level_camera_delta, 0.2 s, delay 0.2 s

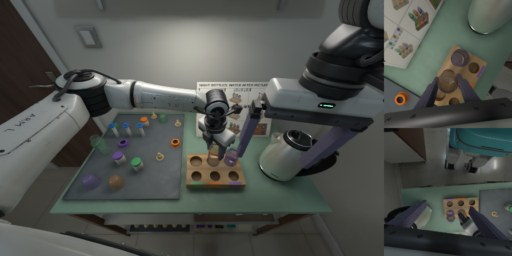R 183 248 166, 0 100 0, -98 0 21, 128. L 98 445 317, 14 99 10, 61 0 -79, 54. Base. Head 12 44. Camera 557, 0 69 72, 100 0 0

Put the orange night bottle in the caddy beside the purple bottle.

R500500500 L500531500500500500498 B500500500 E499500
